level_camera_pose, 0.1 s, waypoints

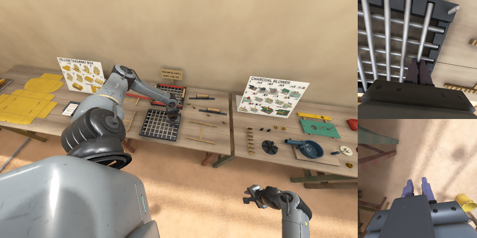R 414 836 -39, 0 100 0, 37 -1 -93, 24. L -43 855 436, 0 100 1, 98 0 -17, 9. Base. Head 68 60. Camera 1710, 0 87 50, 100 0 0
R603709240500600500537499407024 L489714359500600501598500483009 B500500500 E500500

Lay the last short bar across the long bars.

R604709240500600500537500407024 L489714359500600501598500482017 E499500
